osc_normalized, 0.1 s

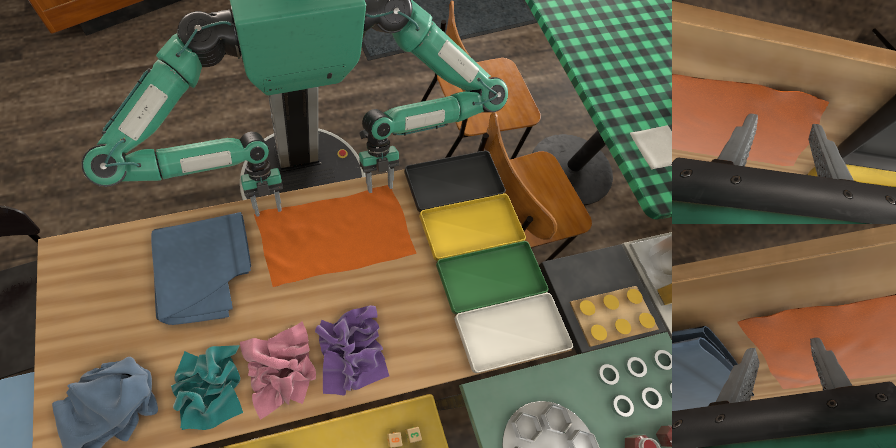R 407 -180 45, 49 0 -87, 0 100 0, 56. L 408 174 44, 50 0 -87, 0 100 0, 56. Base. Camera 1034 -170 1293, -39 13 -91, 25 97 3

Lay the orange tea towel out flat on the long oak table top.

[0.000, -0.002, -0.009, 0.004, -0.024, 0.000, -0.02, -0.001, -0.023, -0.004, -0.012, -0.023, -0.007, -0.02, 0.000, 0.000, 0.000]
